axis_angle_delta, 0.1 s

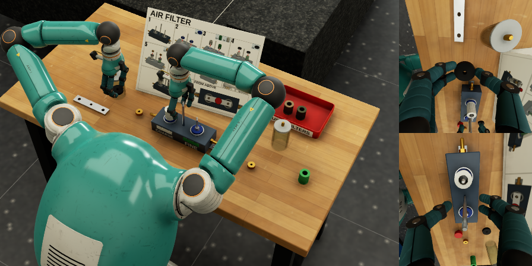R 397 18 961, 0 0 -100, 100 0 0, 50, tips 0 -34 145, 12 33 147, -12 33 146. L 364 246 969, 0 0 -100, 100 0 0, 33, tips 0 25 145, 12 -24 146, -12 -25 146. Base. Camera -653 -660 2337, 55 32 -77, 50 -86 0

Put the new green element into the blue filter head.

right position: 0.2 -5.6 -0.5; rotation: -0.65 0.76 0.05 0.2; gripper: 5.0; thumb: 0.0 0.0 0.0; index: 0.0 0.0 0.0; middle: 0.0 0.0 0.0
left position: 0.0 0.0 0.0; rotation: 0.98 0.20 -0.02 0.1; gripper: 1.7; thumb: 0.0 -0.7 -0.2; index: 0.0 0.5 -0.1; middle: 0.0 0.8 -0.2
base: 0.0 0.0 0.0
